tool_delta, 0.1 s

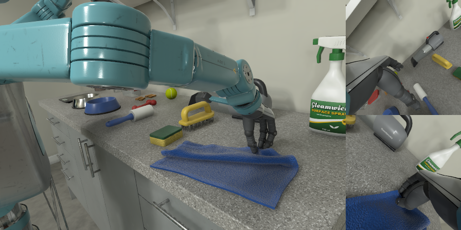R 195 275 549, 0 100 0, 84 0 55, 15, tips 15 32 124, 21 63 125, 4 60 125. L -172 -53 844, 0 100 0, -77 0 -64, 96, tips 15 12 123, 21 -106 124, 4 -106 125. Camera 291, -3 29 96, 99 11 0

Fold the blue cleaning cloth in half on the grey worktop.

R499496502500500500494t500504500i500497500m500497500 L500500500
